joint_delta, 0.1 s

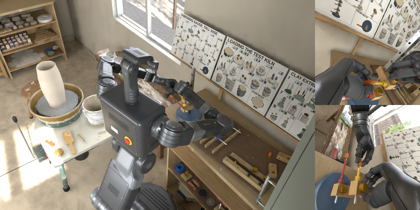R joints 68 18 -75 110 31 -77 25, 469 52 193, 40 -16 -90, 57 82 11, 16, tips 9 30 124, 24 64 125, 5 58 124, -9 41 57, -22 41 52. L joints 74 57 -102 89 1 29 145, 490 141 162, -23 -90 -36, -97 25 0, 7, tips 15 -35 124, 24 -58 125, 6 -57 126, -10 -43 56, -22 -42 51. Torso joints 380. Base. Camera -613 -739 1315, 54 51 -67, 69 -72 0

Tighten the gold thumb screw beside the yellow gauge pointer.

R513556502489636648307502t500499500i500502500m500502500r500500501l501500500 L500500500500500500500493t502491497i499505498m500504498r500501500l500500500 B500500500
